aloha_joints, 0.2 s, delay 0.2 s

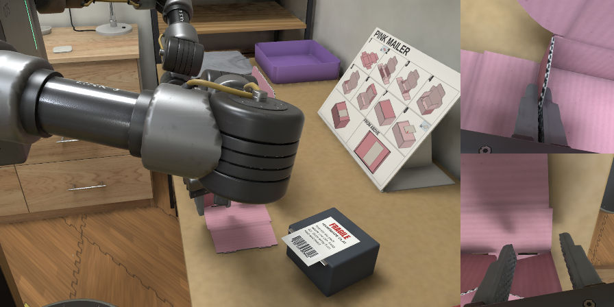R joints 82 27 -100 116 -64 -13 75, 434 -103 46, 3 27 -96, -99 -15 -7, 48. L joints 86 20 -118 117 -67 -51 2, 516 149 31, 57 -3 -82, -5 -100 0, 2. Torso joints 715. Base. Camera 306 -772 585, 20 83 -52, 97 -24 0
[1.495, 0.342, -2.057, 2.034, -1.161, -0.892, 0.042, 0.02, 1.426, 0.479, -1.753, 2.023, -1.122, -0.232, 1.317, 0.43, 0.715, 0.000, 0.000, 0.000]

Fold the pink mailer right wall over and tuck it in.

[1.492, 0.343, -2.055, 2.025, -1.149, -0.878, 0.019, 0.00, 1.480, 0.597, -1.808, 1.975, -1.037, -0.140, 0.459, 0.43, 0.714, 0.000, 0.000, 0.000]
